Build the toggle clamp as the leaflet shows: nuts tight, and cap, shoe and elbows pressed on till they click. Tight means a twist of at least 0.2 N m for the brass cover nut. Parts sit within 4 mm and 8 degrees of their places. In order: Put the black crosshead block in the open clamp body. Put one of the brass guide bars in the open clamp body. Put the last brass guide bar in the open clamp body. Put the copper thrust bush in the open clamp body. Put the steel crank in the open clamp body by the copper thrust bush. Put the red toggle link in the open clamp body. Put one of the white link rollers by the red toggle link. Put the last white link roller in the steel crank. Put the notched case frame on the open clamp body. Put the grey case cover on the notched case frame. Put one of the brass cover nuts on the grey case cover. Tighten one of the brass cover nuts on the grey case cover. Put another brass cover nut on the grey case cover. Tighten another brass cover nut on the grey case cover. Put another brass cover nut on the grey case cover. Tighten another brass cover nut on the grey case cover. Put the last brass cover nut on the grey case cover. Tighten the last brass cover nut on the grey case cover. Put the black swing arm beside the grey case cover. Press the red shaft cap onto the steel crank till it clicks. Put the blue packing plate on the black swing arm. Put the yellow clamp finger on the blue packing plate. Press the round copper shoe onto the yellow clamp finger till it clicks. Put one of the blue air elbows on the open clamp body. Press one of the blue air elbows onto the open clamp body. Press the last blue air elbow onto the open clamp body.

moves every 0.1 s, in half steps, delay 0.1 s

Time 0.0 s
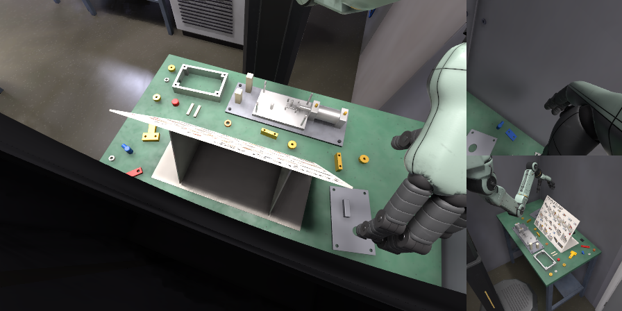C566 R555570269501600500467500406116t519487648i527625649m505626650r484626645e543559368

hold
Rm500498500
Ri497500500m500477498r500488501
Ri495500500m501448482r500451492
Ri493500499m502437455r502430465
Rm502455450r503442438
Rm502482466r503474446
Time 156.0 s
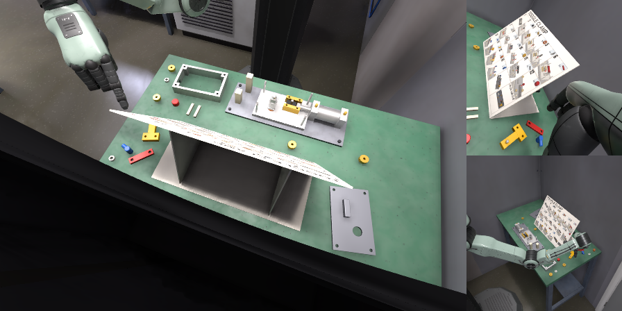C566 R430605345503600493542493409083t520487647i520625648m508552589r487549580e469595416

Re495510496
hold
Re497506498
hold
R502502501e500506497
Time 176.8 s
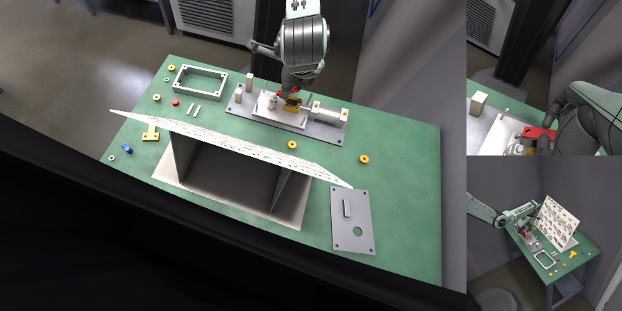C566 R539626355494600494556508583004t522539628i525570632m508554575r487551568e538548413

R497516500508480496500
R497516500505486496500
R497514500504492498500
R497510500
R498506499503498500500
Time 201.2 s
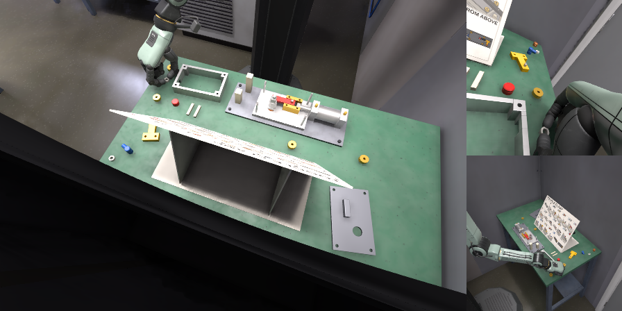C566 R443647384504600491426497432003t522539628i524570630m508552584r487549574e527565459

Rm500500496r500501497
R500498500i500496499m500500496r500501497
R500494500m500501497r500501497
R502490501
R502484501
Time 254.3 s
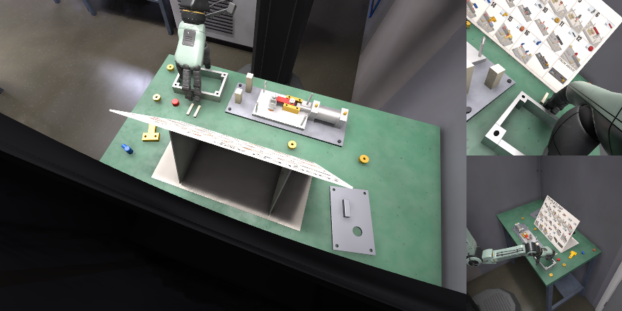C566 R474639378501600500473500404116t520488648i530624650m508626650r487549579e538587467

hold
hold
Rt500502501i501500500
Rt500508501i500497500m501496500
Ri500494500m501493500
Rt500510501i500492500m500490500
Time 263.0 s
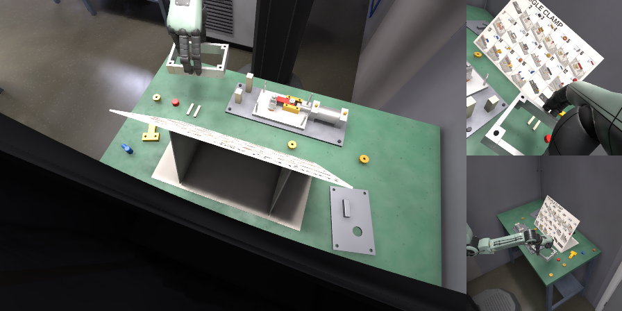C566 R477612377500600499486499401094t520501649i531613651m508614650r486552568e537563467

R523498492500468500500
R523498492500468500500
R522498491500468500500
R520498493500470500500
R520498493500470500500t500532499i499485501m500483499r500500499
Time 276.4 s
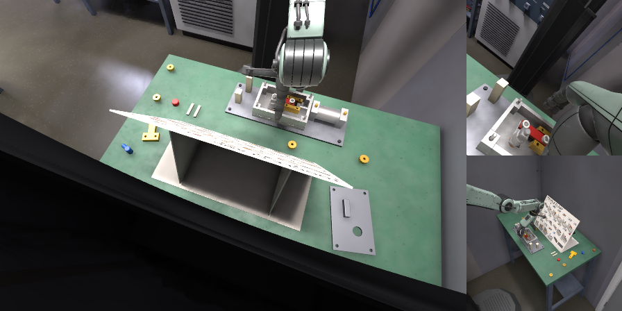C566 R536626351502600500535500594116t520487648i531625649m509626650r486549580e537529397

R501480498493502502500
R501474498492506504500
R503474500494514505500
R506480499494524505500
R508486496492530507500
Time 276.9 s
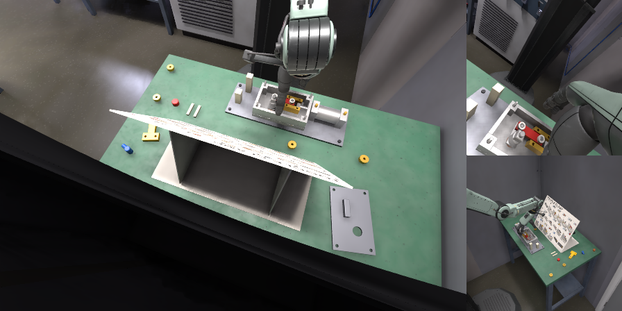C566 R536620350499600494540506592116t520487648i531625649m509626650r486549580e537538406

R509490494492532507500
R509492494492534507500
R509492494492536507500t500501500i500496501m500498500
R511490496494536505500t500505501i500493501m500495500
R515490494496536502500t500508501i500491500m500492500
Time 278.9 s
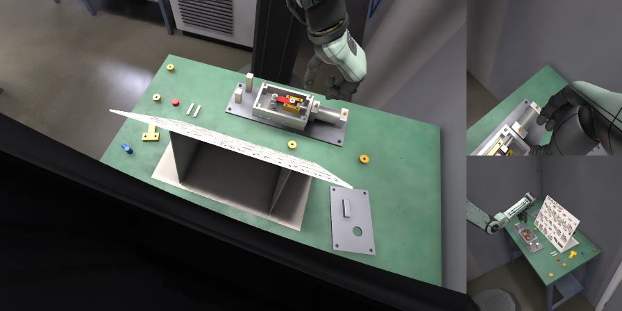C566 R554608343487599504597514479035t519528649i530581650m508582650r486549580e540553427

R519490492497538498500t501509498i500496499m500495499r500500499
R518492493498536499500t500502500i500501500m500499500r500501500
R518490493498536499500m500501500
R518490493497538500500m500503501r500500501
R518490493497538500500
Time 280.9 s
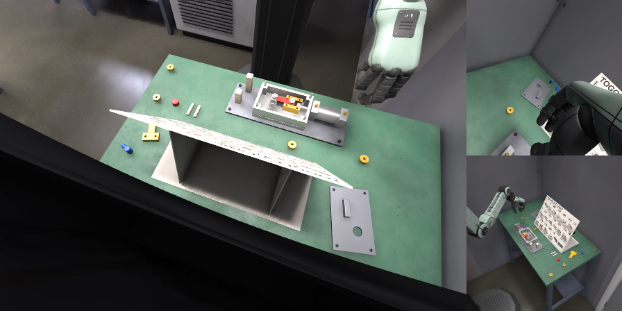C566 R577597334501600507486507401030t519532649i530581650m508581650r486549580e553558440

R516492495500536500500
R515494496499536502500
R512496497499536502500
R512498497499536502500
R511496496499536502500
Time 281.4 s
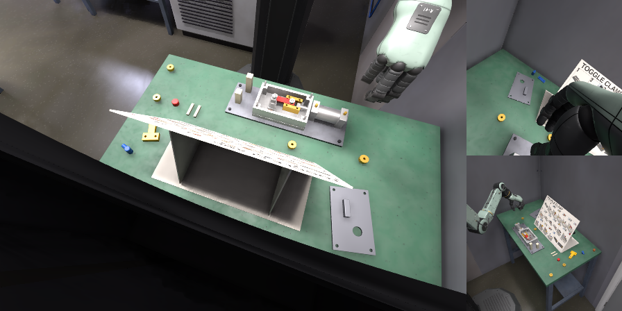C566 R581595333503600505453505412030t519532649i530581650m508581650r486549580e559556436

R510496497500538503500
R511496496500538503500
R512498497499536502500
R511498498499536502500
R510496497500536503500
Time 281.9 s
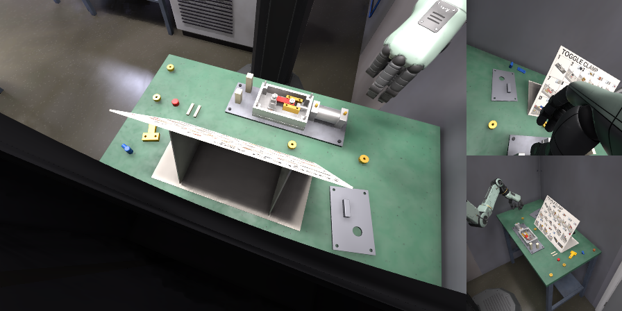C566 R585595331503600502424504435030t519532649i530581650m508581650r486549580e565551429

R511496496500538503500
R512498497499538502500
R511498496499534502500
R505496496502520501500
R500498500502506501500
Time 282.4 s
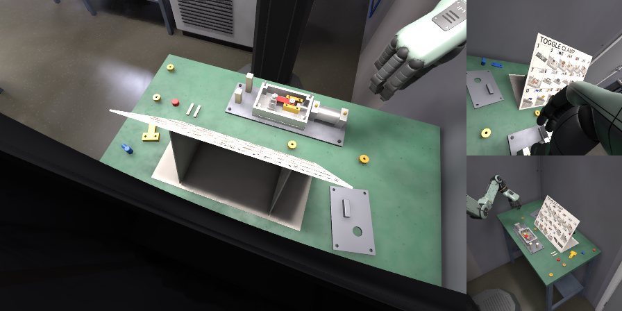C566 R588594330502600500406502465030t519532649i530581650m508581650r486549580e573544420

R499500502
hold
R500498500500502500500
R504498498500516500500
R510498497499530502500
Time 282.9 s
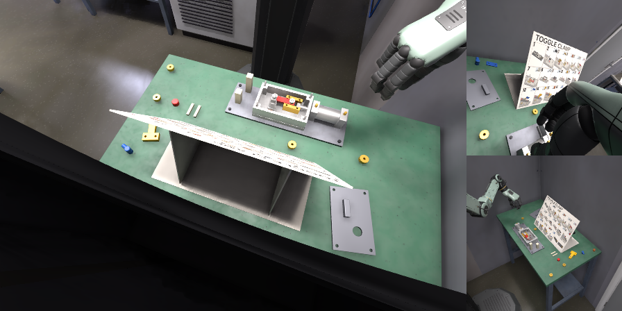C566 R588594330501600501405501469030t519532649i530581650m508581650r486549580e573543418

R512498494499534502500
R511496496499536502500
R511496496499536502500
R510496497500532500500
R507496498500522500500
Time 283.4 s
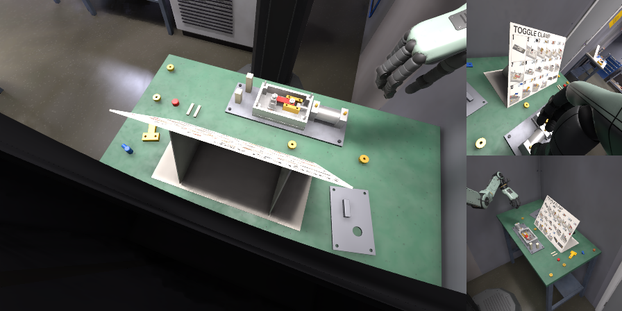C566 R590593328499600499400499501030t519532649i530581650m508581650r486549580e579533409

R503498500500514500500
R502498501500508500500
R500498500
hold
hold
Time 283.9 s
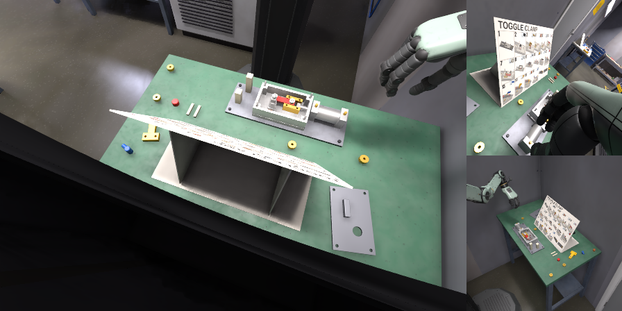C566 R591593328499600499401499514030t519532649i530581650m508581650r486549580e581527404

R500504500
R500514500e500512500
R500526500e500528500
R500536500e500538500
R500546500e501538498
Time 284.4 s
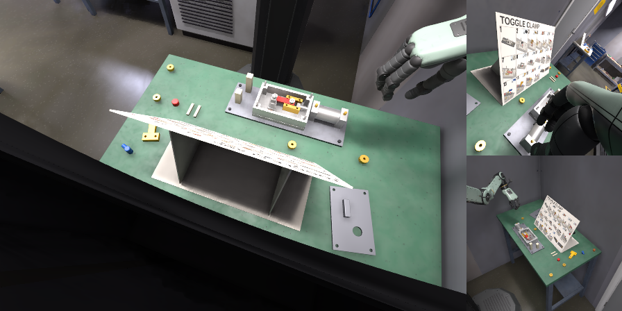C566 R591597328499600499401499514030t519532649i530581650m508581650r486549580e581530404

R500550500e501536498
R500542500e500538500
R500536500e500540500
R499536502e500540500
R499538502e500538500
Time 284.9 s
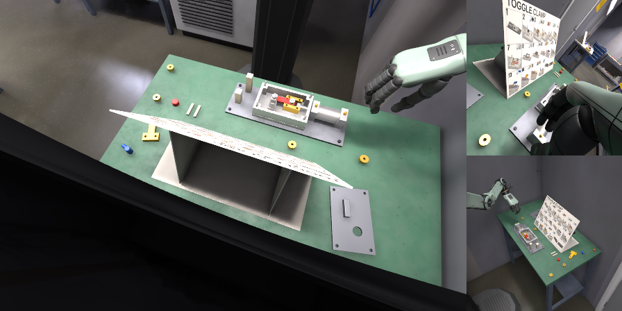C566 R591608328499600499401499514030t519532649i530581650m508581650r486549580e582541404

R498536499e500536500
R500536500e500536500
R500536500e500536500
R500536500e500538500
R500536500e500540500
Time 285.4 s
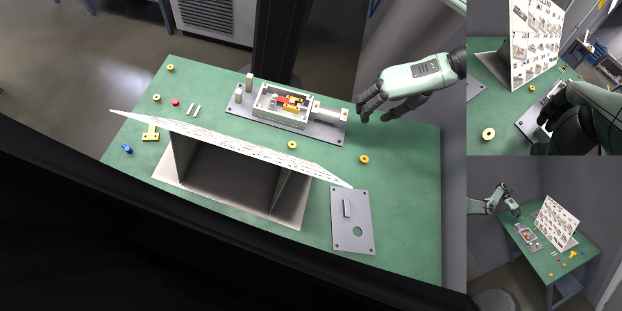C566 R591620328499600499401499514030t519532649i530581650m508581650r486549580e581551404

R500536500e500540500
R500534500e500540500
R500524500e500540500
R499512502
hold
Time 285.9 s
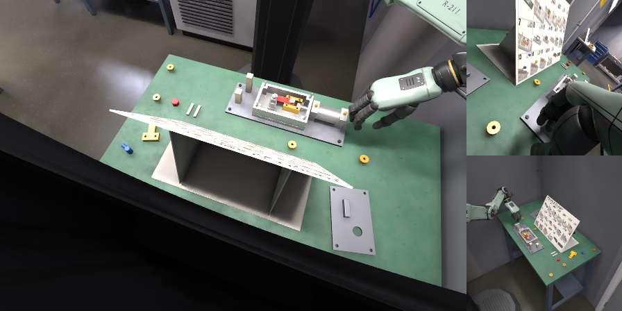C566 R591628328499600499401499514030t519532649i530581650m508581650r486549580e581562404

hold
R500500500
hold
hold
B504500500
B514500500
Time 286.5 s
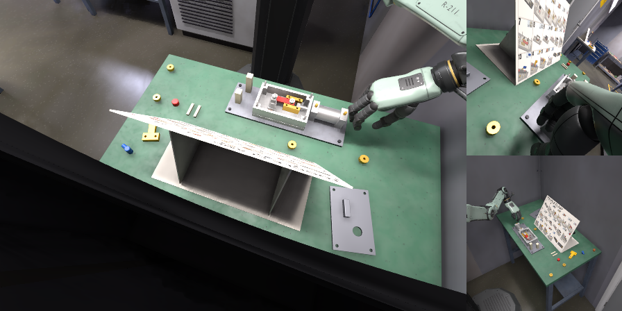C566 R591628328499600499401499514030t519532649i530581650m508581650r486549580e581563404

B525500500
B535500500
B544500500
B551500500
B554500500
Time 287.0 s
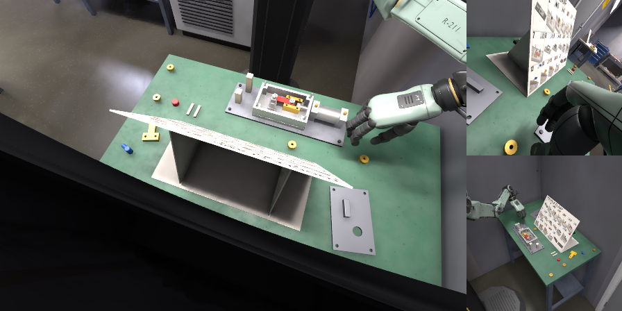C566 R586628313499600499401499514030t519532649i530581650m508581650r486549580e576563390

B555500500
B555500500
B552500500
B546500500
B537500500
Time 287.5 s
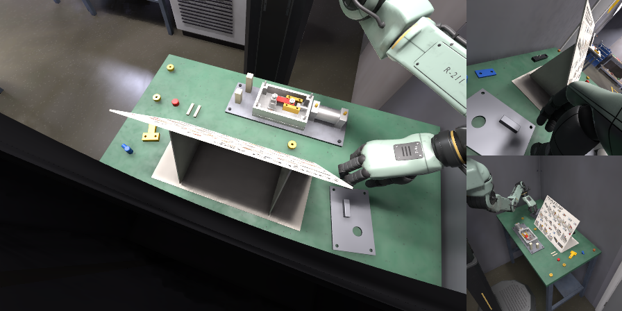C566 R576628285499600499401499514030t519532649i530581650m508581650r486549580e566563361

B528500500
B518500500
hold
hold
hold
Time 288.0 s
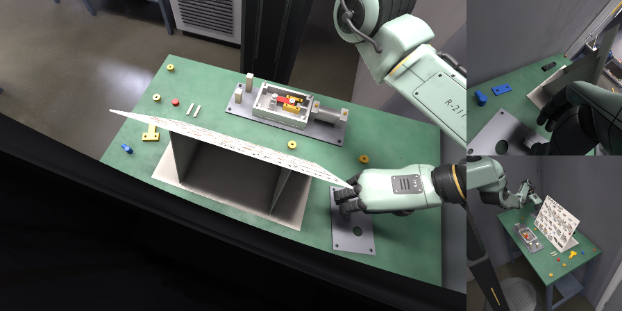C566 R571628272499600499401499514030t519532649i530581650m508581650r486549580e562563349

hold
hold
hold
hold
hold
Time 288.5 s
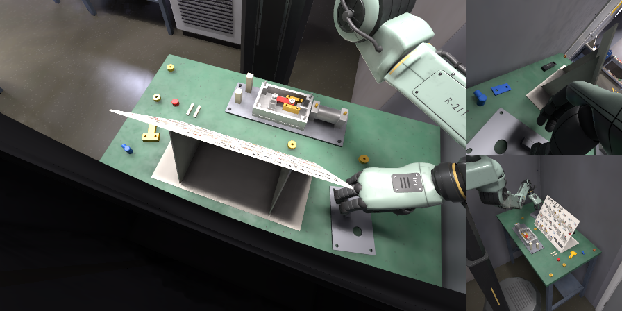C566 R572628272499600499401499514030t519532649i530581650m508581650r486549580e562563349

hold
hold
hold
R500504500
R500508500
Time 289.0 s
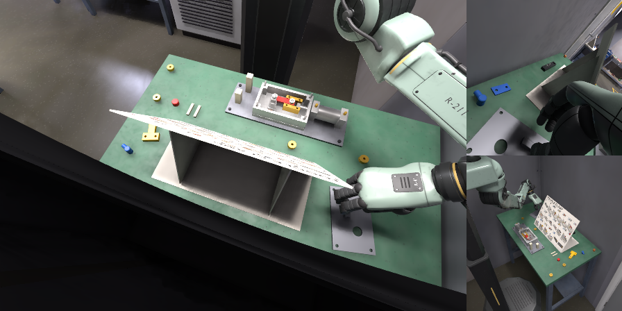C566 R572628272499600499401499514030t519532649i530581650m508581650r486549580e562563349

R499514502
R500522503
R500526503
R500526500
R500522500
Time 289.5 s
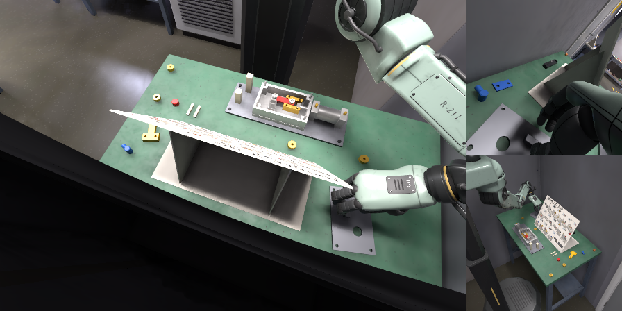C566 R572633273499600499401499514030t519532649i530581650m508581650r486549580e562562349

R500520500
R500516500
R500514500
R500510500
R500510500
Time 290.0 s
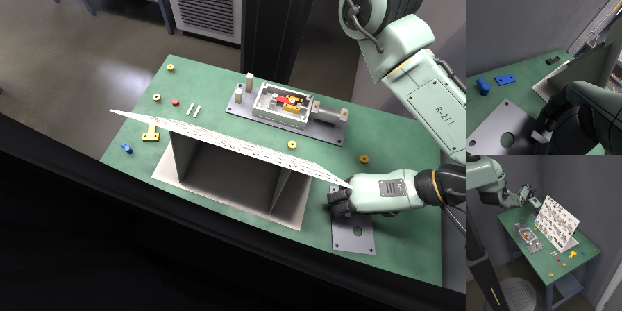C566 R572638273499600499401499514030t519532649i530581650m508581650r486549580e563560347

R500508500
R500504500
hold
hold
hold
R500502500502498501500
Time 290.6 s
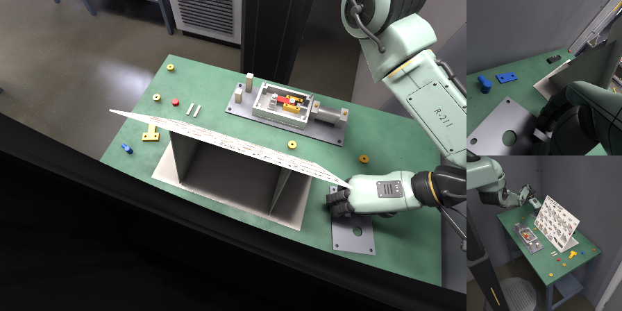C566 R572640273499600499401499514030t519532649i530581650m508581650r486549580e563559347

R500504500500498503500
R499504502500500503500
hold
hold
Rt500503500i500499500m500498500
Rt500506500i500496500m500495500
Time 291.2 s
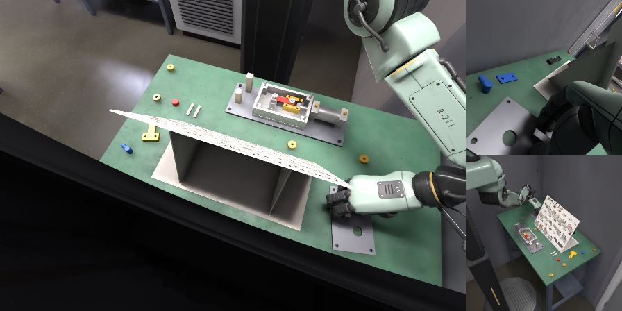C566 R572640273498600499401498513030t519532649i530581650m508581650r486549580e564558346

Rm500495500
Rt500506500i500496500m500495500
Rt500506500i500496500m500495500
Rt500506500i500496500m500495500
Rt500507499i500495500m500495500
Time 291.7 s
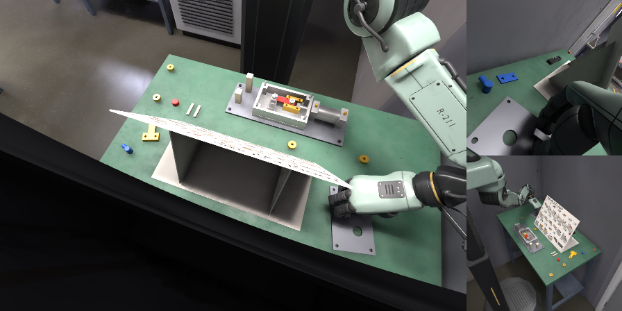C566 R572640273498600499401498513020t519536649i531575650m508574650r486549580e564558346

Rt500508499i500495500m500495500
R499506502t500507499i500495500m500500499
Rt500501499i500495500m500500499
Rt502512496i499495498m500493497r500500498
Rt503523492i498490496m499487495r500500496
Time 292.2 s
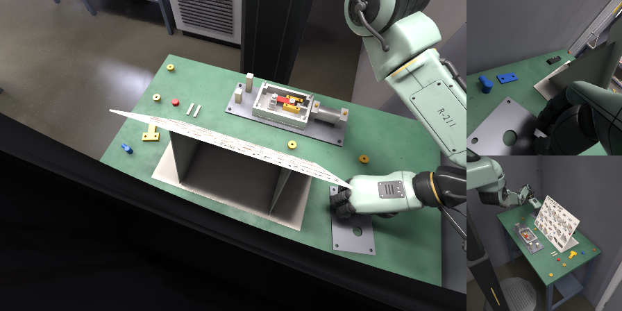C566 R572640272498600499401498513012t519540649i531570650m508571650r486549580e564558346

Rt504532487i497486494m499484493
Rr500500496
Rr500500497
Rt504530488r500500497
Rr500501497
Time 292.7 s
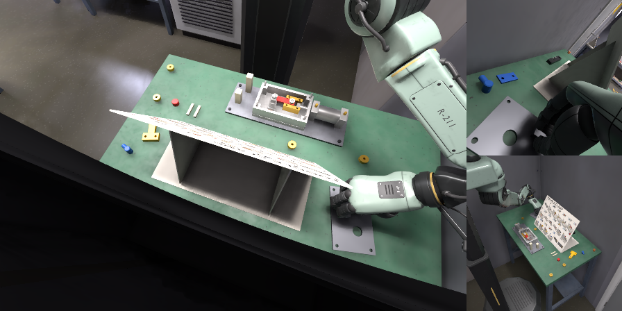C566 R572640273498600499401498513008t519542648i530569650m509569650r486549574e564558346

hold
R499500502r500501497
R499498502
R499494502r500501497
R499490502
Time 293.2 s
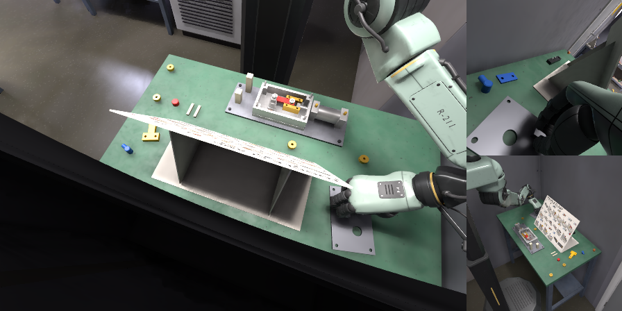C566 R572640273498600500401498513008t519542648i530569650m509569650r486550570e564558346

R500488500
R500490500r500501499
hold
R500494500
hold
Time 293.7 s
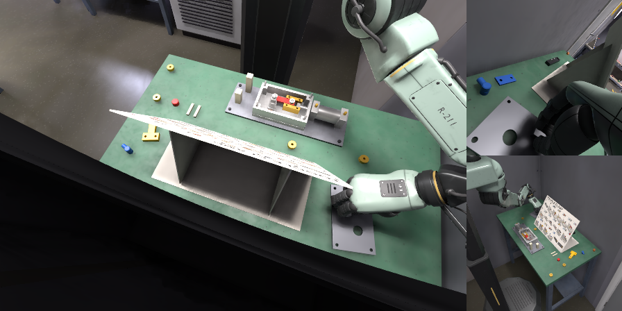C566 R572638273498600500401498513008t519542648i530569650m509569650r486551568e563559347

R500498500
hold
hold
hold
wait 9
R500490500e500494500
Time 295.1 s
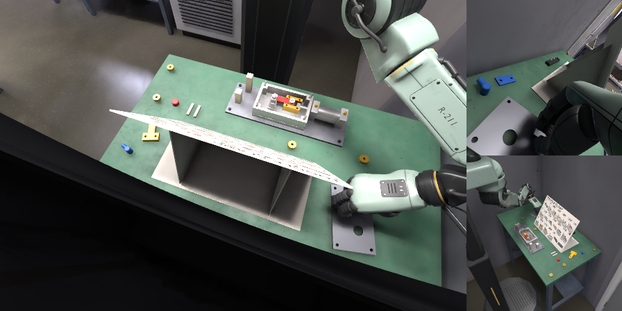C566 R572638273498600500401498513008t519542648i530569650m509569650r486552567e563559347

R500478500e500482500
R500466500e500468500
R499456502e499464502
R499446502e496466505
R500450500e498464503
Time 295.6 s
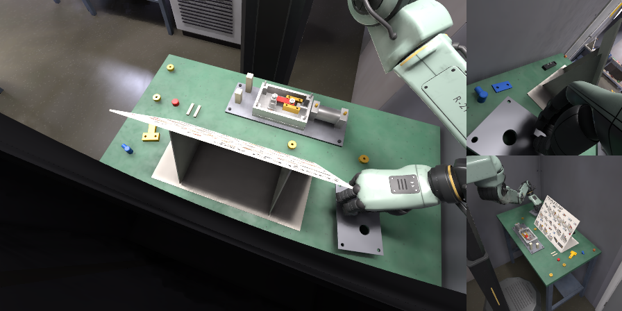C566 R572629273498600500401498513008t519542648i530569650m509569650r486552567e563553347

R500458500e500462500
R500460500e500462500
R500458500e500462500
R500458500e500462500
R500462500e500462500
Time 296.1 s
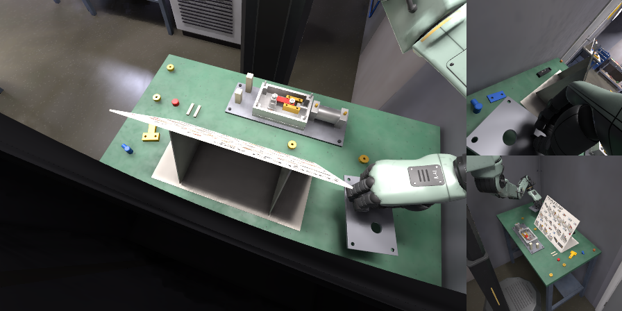C566 R572619273498600500401498513008t519542648i530569650m509569650r486552567e563543347

R500464500e500462500
R500460500e499462502
R500458500e499462502
R499460502e499462502
R499464502e500460500
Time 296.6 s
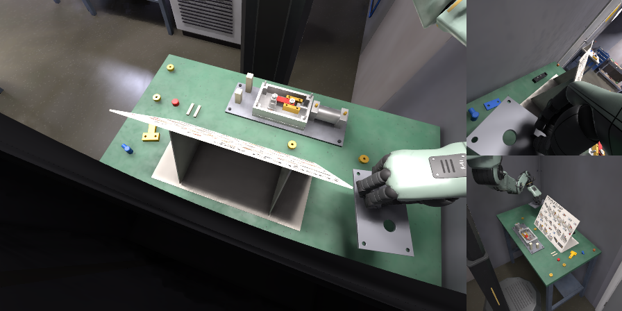C566 R572607273498600500401498513008t519542648i530569650m509569650r486552567e563532347

R500472500e502454497
R500484500e502470497
hold
hold
hold
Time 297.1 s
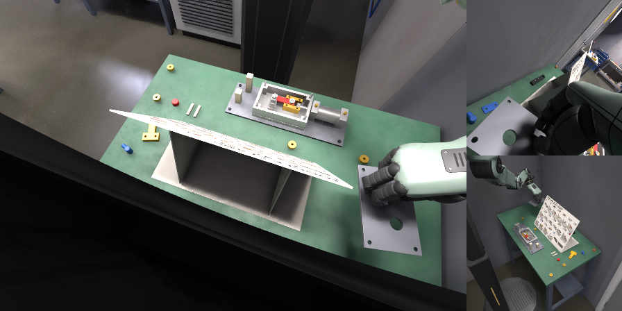C566 R572603273498600500401498513008t519542648i530569650m509569650r486552567e564523347

hold
B499500500
B493500500
B483500500
B472500500
B462500500
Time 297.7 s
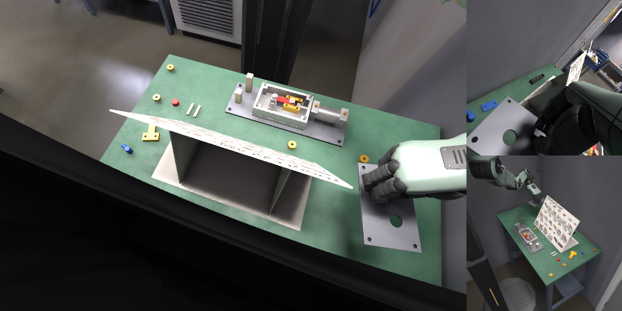C566 R573603275498600500401498513008t520542648i530569650m509569650r486552567e565524350

B454500500
B448500500
B445500500
B444500500
B446500500
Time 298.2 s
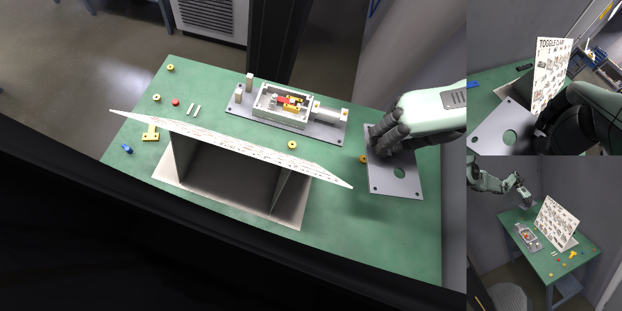C566 R582602301498600500401498513008t520542648i530569650m509569650r486552567e573524374

B450500500
R500498500 B457500500
B466500500
B476500500
B487500500
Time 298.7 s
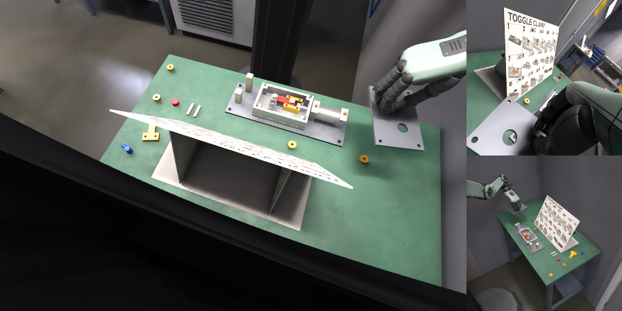C566 R590602325498600499401498513008t519542648i530569650m509569650r486552567e582524399

hold
hold
hold
hold
hold
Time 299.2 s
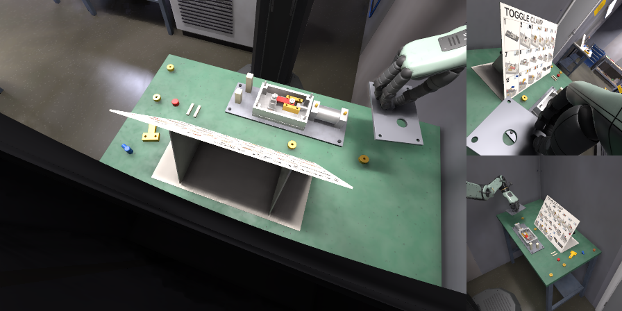C566 R591603327498600500401498513008t520542648i530569650m509569650r486552567e583524402

R499496502500494500500
R496498499500488500500
R491500498498482499500
R490500500498474499500
R488500503500468500500
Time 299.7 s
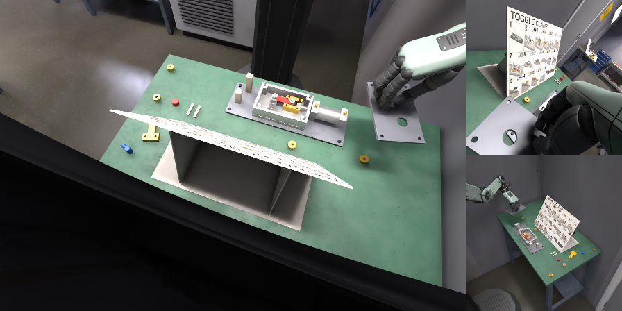C566 R591602328498600500400498507008t520542648i530569650m509569650r486552567e581529405

R488498503498466499500
R486498502498464499500
R487500500498464499500
R487500500497464500500
R487500500497464500500
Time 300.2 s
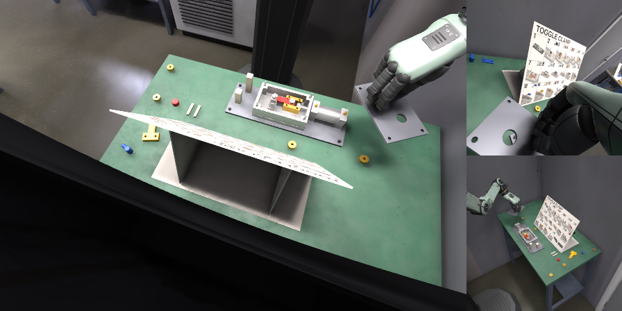C566 R588602328499600499403499475008t520542648i530569650m509569650r486552567e574542417

R489500502498466499500
R489498502498466499500
R487498500498466499500
R486500502498466499500t503529489i498486494m498486494
R486500502498464499500
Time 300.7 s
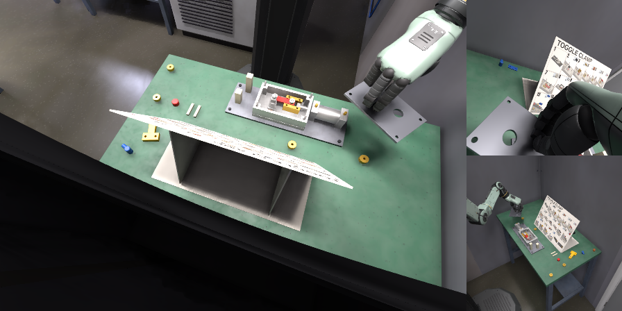C566 R584603329500600498417499444008t520542648i530569650m509569650r486552567e567550428

R487500500498464499500
R487498500498466499500
R489498502500466500500
R487498500498466499500
R487500500498466499500
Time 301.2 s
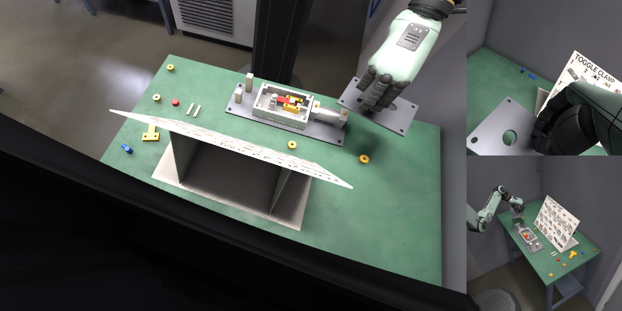C566 R581603329501600498444499417008t519542649i531569650m509569650r486552567e559555436

R488500503498464499500
R489500504498464499500
R489502504500466500500
R490500503501466498500
R492502504501466498500
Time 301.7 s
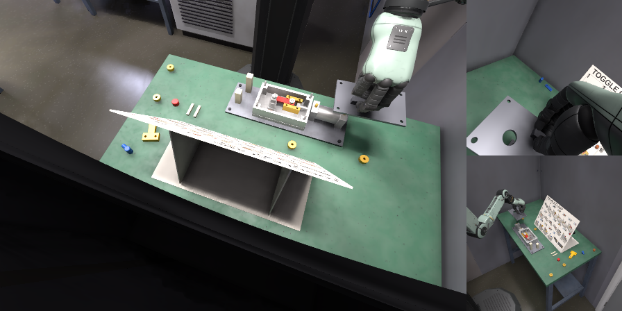C566 R578604330502600498472498404008t519542649i531569650m509569650r486552567e553558442

R490502503498466499500
R489502504498466499500
R491500506500464500500
R492502504501464498500
R490502503501464498500
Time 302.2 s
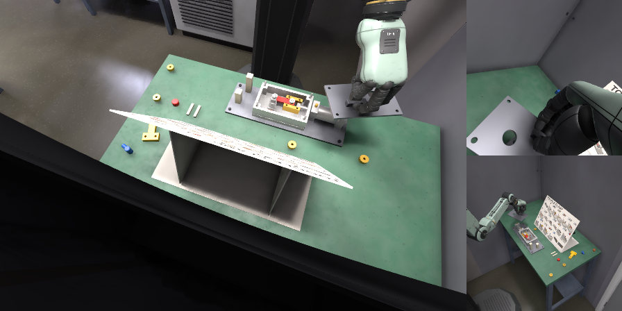C566 R575605331502600498510498400008t519542649i531569650m509569650r486552567e549559445

R490502503500464500500
R492502504500466500500
R492502504501466498500
R490500503501466498500
R490500503500466500500
